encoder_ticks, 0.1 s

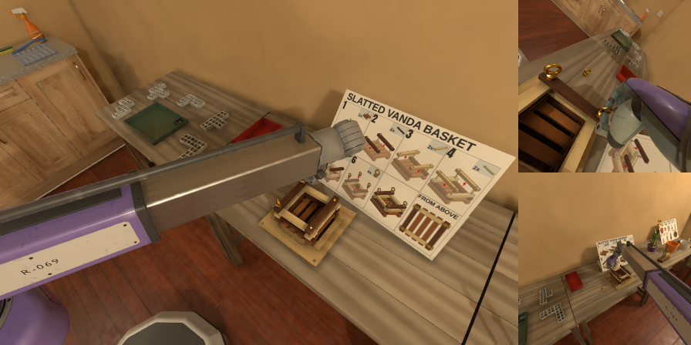R joints 31 81 310 34 -96 -113, 724 -287 878, 0 0 -100, 15 99 0, 0, tips 18 37 103, 19 57 103, 6 36 87, -9 32 78, -18 32 70. Torso joints 697. Base. Camera 262 -527 1485, 51 45 -73, 54 -83 -14
2398,2975,310,2436,954,763,0,18,37,103,19,57,103,6,36,87,-9,32,78,-18,32,70,697,0,0,2048

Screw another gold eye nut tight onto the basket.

2411,2968,264,2474,1117,976,0,19,44,99,21,49,98,6,34,83,-9,31,74,-16,31,66,697,0,0,2048
